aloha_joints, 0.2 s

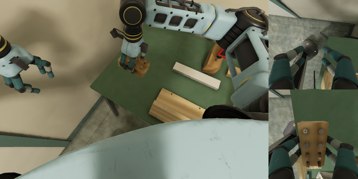R joints 80 39 -77 113 85 -99 121, 417 -108 227, 0 -1 -100, 66 -75 1, 53, tips 19 -34 130, 19 34 131, -19 34 131, -19 -34 131. L joints 84 62 -71 121 95 -104 -163, 400 228 282, 0 0 -100, 74 -68 -1, 48, tips 18 32 131, 19 -32 131, -19 -32 131, -19 32 131. Torso joints 728. Base. Head -17 64. Camera 113 -17 627, 42 -13 -90, -29 -96 0
[1.473, 1.084, -1.239, 2.115, 1.658, -1.808, -2.849, 0.43, 0.018, 0.032, 0.131, 0.019, -0.032, 0.131, -0.019, -0.032, 0.131, -0.019, 0.032, 0.131, 1.394, 0.677, -1.344, 1.970, 1.483, -1.735, 2.118, 0.47, 0.019, -0.034, 0.130, 0.019, 0.034, 0.131, -0.019, 0.034, 0.131, -0.019, -0.034, 0.131, 0.728, 0.000, 0.000, 0.000, -0.297, 1.115]

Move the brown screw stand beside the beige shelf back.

[1.473, 1.084, -1.239, 2.115, 1.658, -1.808, -2.850, 0.43, 0.018, 0.032, 0.131, 0.019, -0.033, 0.131, -0.019, -0.033, 0.131, -0.019, 0.033, 0.131, 1.290, 0.681, -1.424, 1.954, 1.351, -1.634, 2.098, 0.34, 0.019, -0.003, 0.121, 0.019, -0.012, 0.109, -0.019, -0.012, 0.109, -0.019, 0.012, 0.110, 0.728, 0.000, 0.000, 0.000, -0.297, 1.115]
